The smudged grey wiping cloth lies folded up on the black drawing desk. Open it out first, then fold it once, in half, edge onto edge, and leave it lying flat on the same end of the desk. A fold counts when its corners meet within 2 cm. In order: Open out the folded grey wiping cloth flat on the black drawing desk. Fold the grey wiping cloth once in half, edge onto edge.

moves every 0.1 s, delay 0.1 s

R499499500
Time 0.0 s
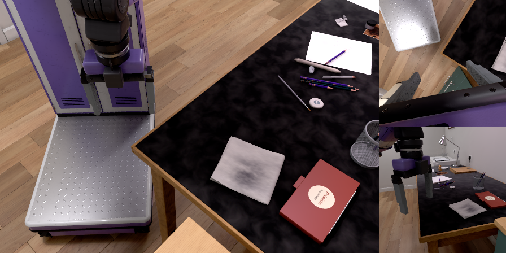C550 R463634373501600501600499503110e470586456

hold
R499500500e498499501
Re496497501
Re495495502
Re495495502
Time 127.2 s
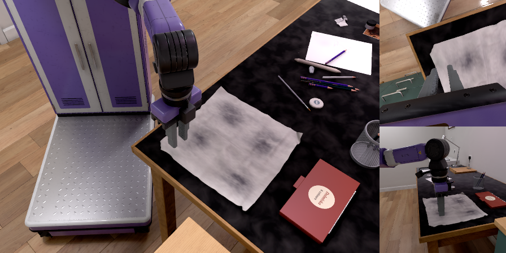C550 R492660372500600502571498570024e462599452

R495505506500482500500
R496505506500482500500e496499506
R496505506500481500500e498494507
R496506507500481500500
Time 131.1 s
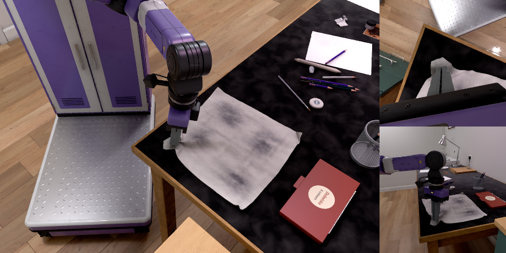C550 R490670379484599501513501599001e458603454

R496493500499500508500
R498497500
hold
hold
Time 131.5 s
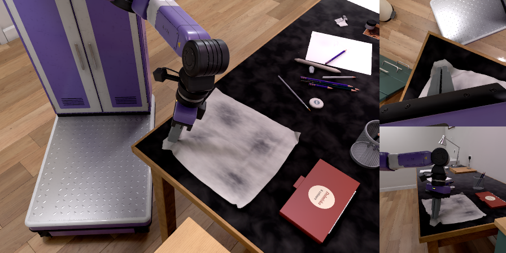C550 R488667379472596501513503599001e461601452

hold
hold
R501495501500500505500e510490497
R503491501500500510500e518481494
R505489501500500512500e518483490
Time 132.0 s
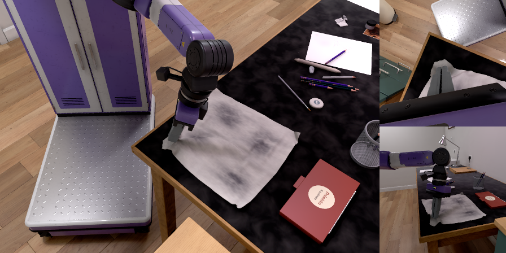C550 R489666379467594501513504599001e462599451

R505488502500499512500
R505488502500499513500
R505488501499500512500
R503492500499500507500
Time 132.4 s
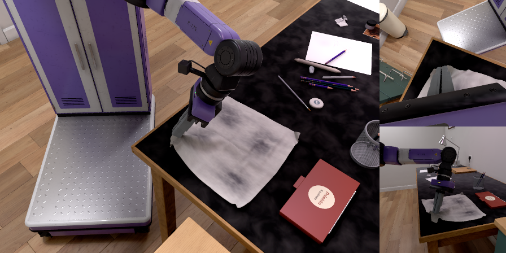C550 R491661380449586501511506599001e469594446

R500496500500500502500
hold
hold
hold
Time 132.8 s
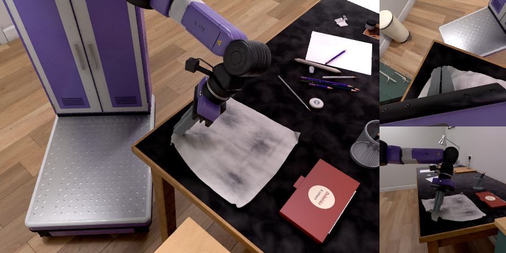C550 R492660380446584500511507599001e471593444

hold
hold
hold
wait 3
R503502500500500494500
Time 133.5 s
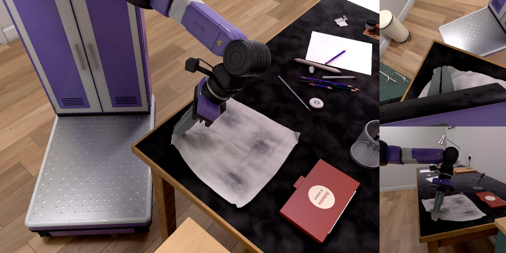C550 R492660380446584500511507599001e471593444

R507505500500500489500
R508505501501500487500
R507505500501500487500
R507506500500500487500
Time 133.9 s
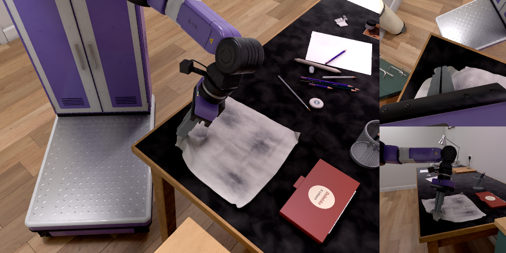C550 R494662380457590501512504599001e469593447

R507507500500500488500
R504504500500500492500
hold
hold
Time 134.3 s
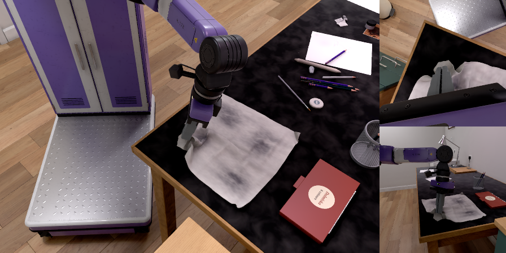C550 R497665380473596501512502599001e467593450

hold
hold
hold
R498499500
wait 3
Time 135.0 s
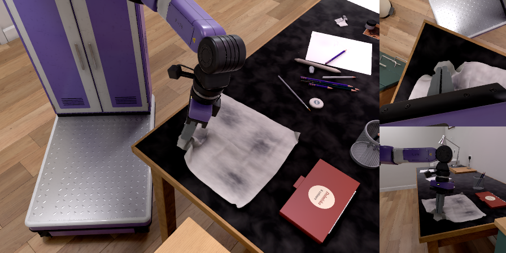C550 R497665380473596501512503599001e466594450

R503498501500500503500
R506497501500500506500
R506498501500500506500
R506499500500500505500
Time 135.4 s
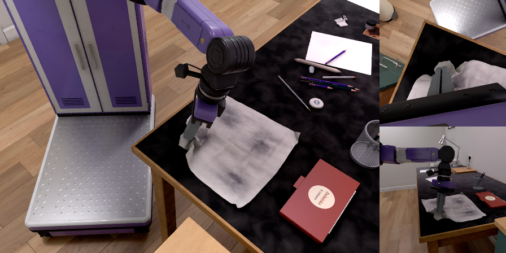C550 R499665380467595501512503599001e468593449

R506500500500500504500
R506501501500500503500
R503500501500500502500
R501499500
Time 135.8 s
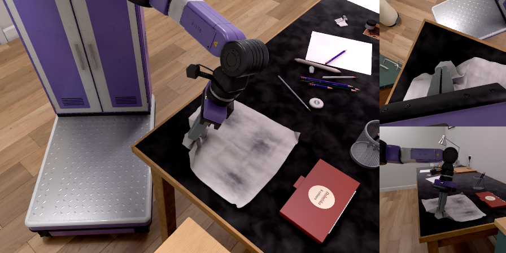C550 R502666380462592501512504599001e471592445

R500499500
hold
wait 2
R500502501500500494500
R501505501500500488500
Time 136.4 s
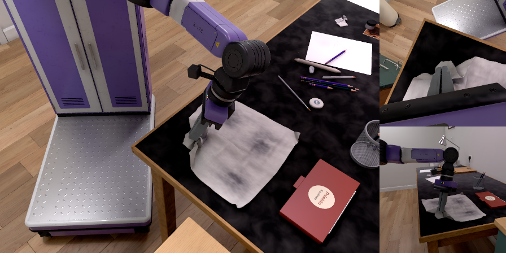C550 R502666380461592501512504599001e471592444

R501506500500500485500
R501506500501500485500
R502507501501500485500
R502507500500500486519
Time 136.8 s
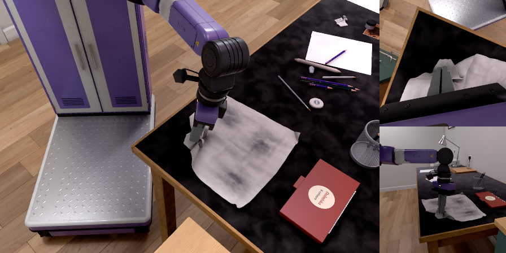C550 R503668380481598502512501599001e466594450

R500502500500500489500
R499496501500500492505
R498491501
R496489500
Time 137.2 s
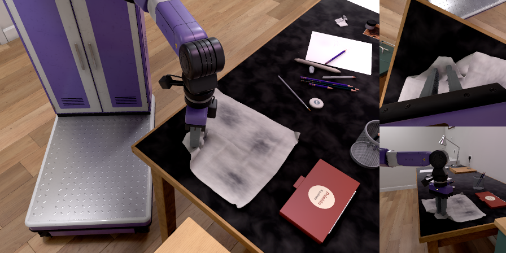C550 R503670380498600502512499599017e462595455

R492489500
R490492500
R492495500
hold
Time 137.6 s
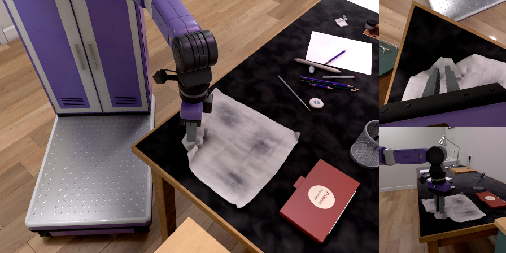C550 R501666381499600502512499599014e462594456

hold
hold
R498502503500506500494
R496506506500513499500
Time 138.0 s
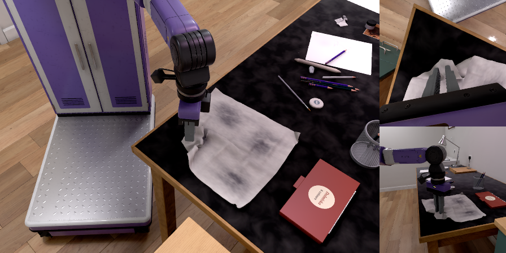C550 R500666381498600502513499599014e461594457

R496509507500515499500
R497510505500514500500
R499510503500511500500
R499508502500508500500
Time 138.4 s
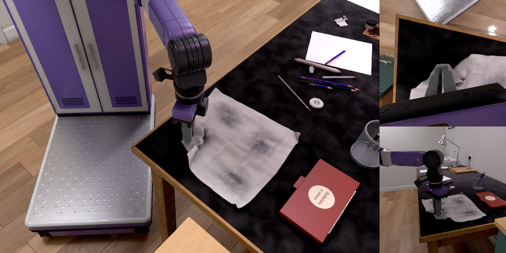C550 R499670383499600502534499594007e460593459

R499504501
R499500500500501500500
R499499500500501500497
hold
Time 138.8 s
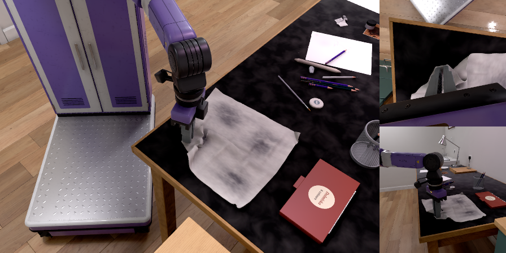C550 R499672383499600502539499592007e460594459

hold
R499499500500499500505
hold
hold
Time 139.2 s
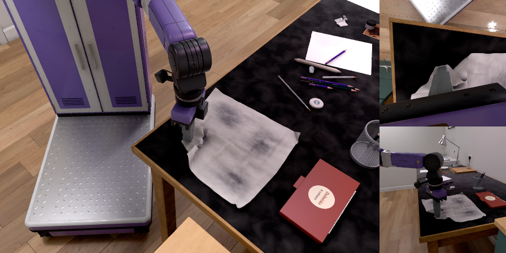C550 R499672383499600502539499592000e460594459

hold
hold
R500500500
R500501500
R498501500
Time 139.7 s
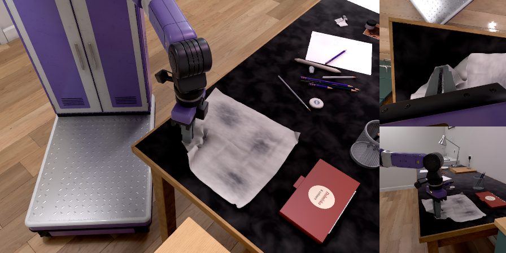C550 R499672383499600502539499592006e460594459

R494501499500498500500
R490501498500495500500
R484501497500491500500
R480500497500489500500
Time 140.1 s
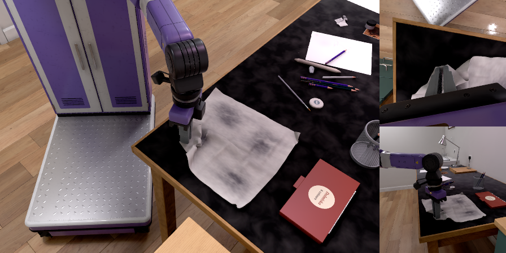C550 R497673383499600502534498594006e459595459

R478500496500487500500
R477501495500487500500
R477501496500487500500
R477500496500487500500
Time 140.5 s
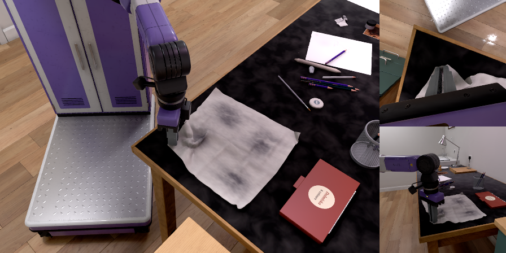C550 R489673382499600502518498598006e455599460

R479501496500488501500
R482501497500490501500
R489500498500494500500
hold
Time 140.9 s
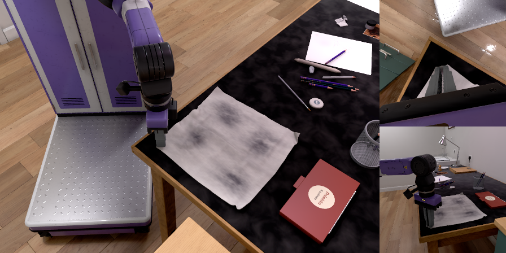C550 R480673380499600501499499600006e451604460

R498501500
hold
R499497500500500500497
R500490500
R503482501500500501500
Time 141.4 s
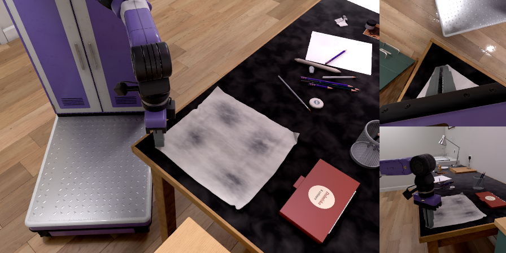C550 R480672380499600501499499600005e450605460

R511476502501500501507
R520475501
R529479501
R536484501
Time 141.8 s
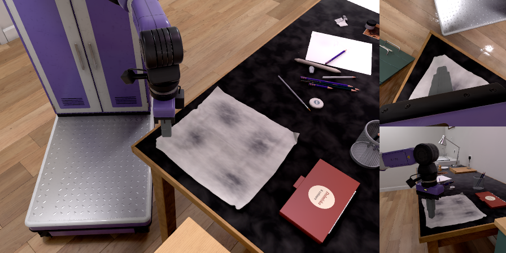C550 R487662381498600502499498600000e454600459

R541488502
R544491503
R548496502
R552500502
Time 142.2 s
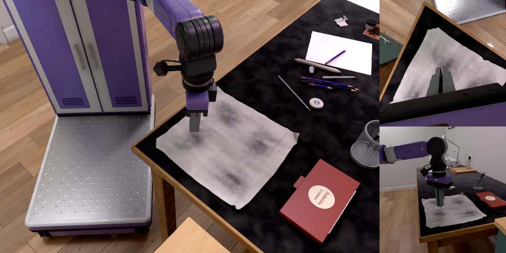C550 R505658381498600502499498600004e462595455

R553500504
R554499505
R554500506
R553501506
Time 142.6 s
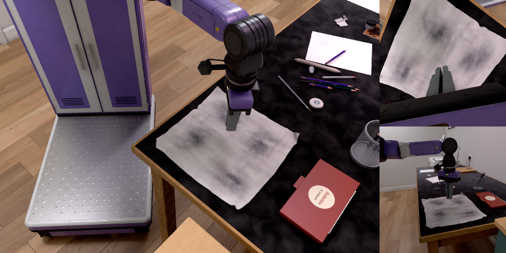C550 R529658382497600502499498600004e471589446

R552503505500500498500
R550505504500500497500
R547510504500500496500
R542514504500500495500
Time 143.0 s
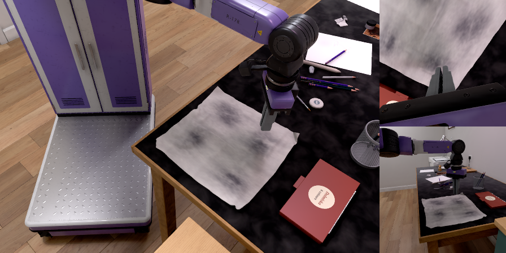C550 R549660384498600502499498600004e480584433

R536517503500500495500
R532518503500500494500
R526517502500500491500
R521514501500500489500
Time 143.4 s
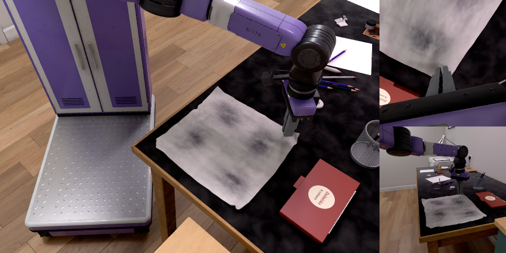C550 R567668385505600501498499600004e485583418

R518509502500500490500
R516504502500500491500
R514501501499500492500
R511501501499500493500
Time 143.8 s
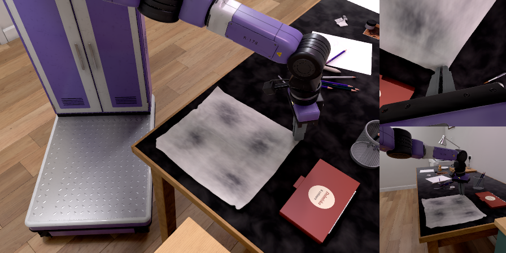C550 R575672385517599500498500600004e484586417

R506501500
R501500500
R499494500
R497486500500501500524
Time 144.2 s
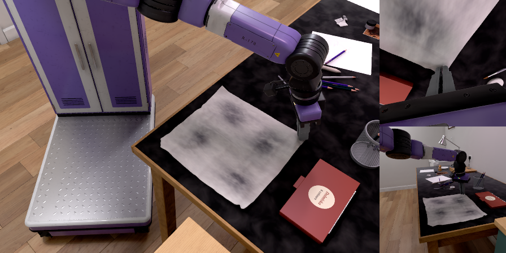C550 R578672385523597499498501600004e483586417

R490477498501504503500
R484474498502506506500
R488482498501504504500
R495493499500502502500
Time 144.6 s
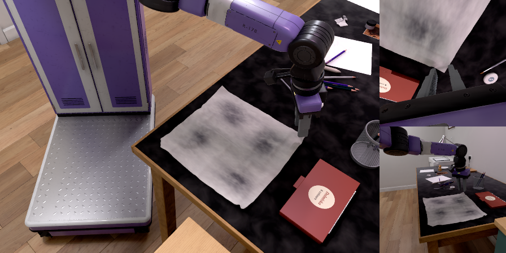C550 R574663384518598500504499600028e484583422

hold
hold
R499498500
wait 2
R488495496500502503500
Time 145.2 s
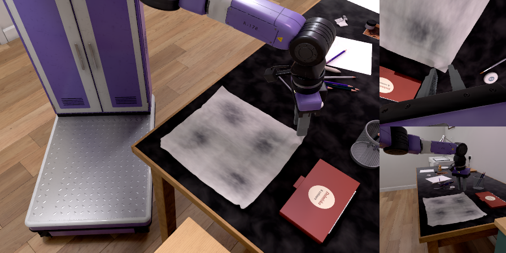C550 R573663384517599500505499600028e484582422

R476491492501505505500
R469490490502508507500
R465491489502509508500
R461492487502510509500
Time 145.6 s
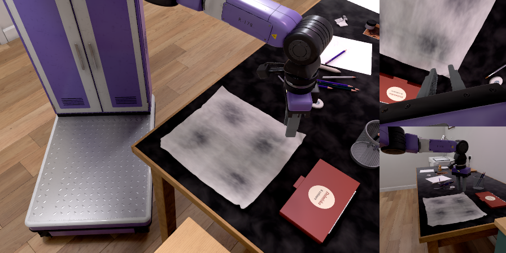C550 R563660381509600501514498599028e483581426

R458492486502511510500
R454494485501513507500
R451497485500515503500
R449498484500516501500
